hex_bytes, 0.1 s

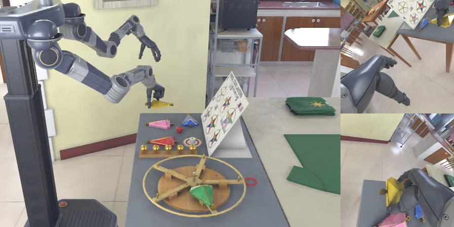R -82 781 1796, 0 100 0, 47 0 88, 52, tips 15 0 125, 15 90 126, 6 43 64, -10 41 57, -21 41 52. L -128 651 2173, -1 100 0, -91 0 42, 96, tips 15 12 123, 21 -106 124, 4 -106 125, -13 -107 122, -28 -104 102. Base. Camera 1650, 0 43 91, 100 -1 0

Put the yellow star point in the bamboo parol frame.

8097FA7FB8008008009EA80080080080080080080080080080080080080080080080680A7FB80080080000080080080080080080080080080080080080080080080084D800800
